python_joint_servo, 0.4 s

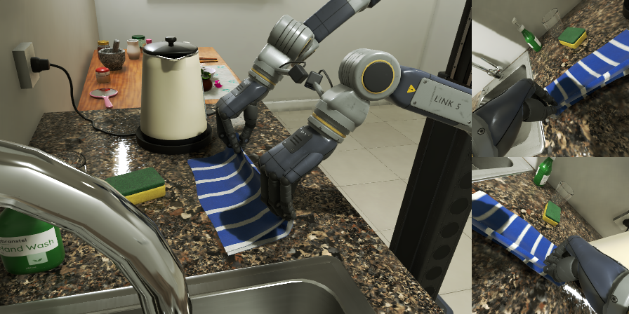R joints -12 57 -55 64 16 -82 57, 556 113 50, -5 0 -100, 100 7 -5, 0, tips 15 40 124, 22 50 126, 4 48 125, -12 47 122, -28 49 109. L joints 64 50 -69 92 38 -75 17, 539 331 53, -5 -1 -100, -100 -7 5, 0, tips 15 -44 125, 23 -55 127, 2 -48 125, -12 -47 122, -28 -49 109. Torso joints 654. Camera 745 806 413, -23 -85 -48, -97 24 3
right.servo_j([-0.215, 0.999, -0.966, 1.120, 0.283, -1.433, 0.987])
right.gripper.move(0.000)
right.move_thumb(0.015, 0.040, 0.124)
right.move_index(0.022, 0.050, 0.126)
right.move_middle(0.004, 0.048, 0.125)
right.move_ring(-0.012, 0.047, 0.122)
right.move_little(-0.028, 0.049, 0.109)
left.servo_j([1.116, 0.864, -1.199, 1.611, 0.662, -1.305, 0.303])
left.gripper.move(0.000)
left.move_thumb(0.015, -0.044, 0.125)
left.move_index(0.023, -0.055, 0.127)
left.move_middle(0.002, -0.048, 0.125)
left.move_ring(-0.012, -0.047, 0.122)
left.move_little(-0.028, -0.049, 0.109)
torso.move(0.654)

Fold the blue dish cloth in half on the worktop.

right.servo_j([-0.208, 0.987, -0.998, 1.130, 0.286, -1.426, 1.012])
right.move_thumb(0.020, 0.079, 0.101)
right.move_index(0.018, 0.025, 0.113)
right.move_middle(0.005, 0.036, 0.119)
left.servo_j([1.144, 0.832, -1.218, 1.617, 0.646, -1.288, 0.287])
left.move_thumb(0.021, -0.085, 0.101)
left.move_index(0.018, -0.028, 0.114)
left.move_middle(0.005, -0.038, 0.118)
left.move_ring(-0.012, -0.048, 0.122)
